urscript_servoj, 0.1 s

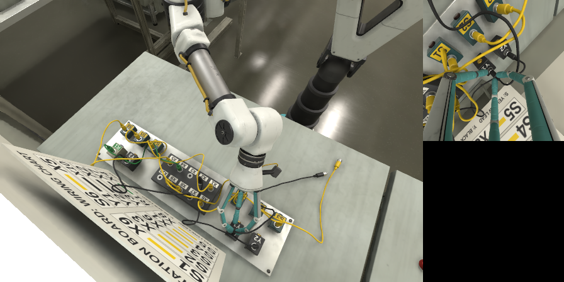R joints 88 44 -95 95 -122 53 -131, 705 -115 86, 62 15 -77, 75 17 64, 17, tips 0 -22 199, 9 8 201, -7 8 200. Torso joints 383. Base. Camera 771 -139 688, -40 -22 -89, -46 89 -2
servoj([1.5273, 0.7637, -1.6524, 1.6548, -2.1356, 0.9328, -2.2792])
rq_move(230)
set_thumb([0.000, -0.022, 0.199])
set_index([0.009, 0.008, 0.201])
set_middle([-0.007, 0.008, 0.200])
set_torso([0.383])
set_base([0.000, 0.000, 0.0000])

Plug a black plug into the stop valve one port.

servoj([1.5325, 0.7627, -1.6494, 1.6458, -2.1229, 0.9333, -2.2919])
rq_move(237)
set_index([0.004, 0.006, 0.199])
set_middle([-0.003, 0.007, 0.199])
set_base([0.000, 0.000, -0.0001])
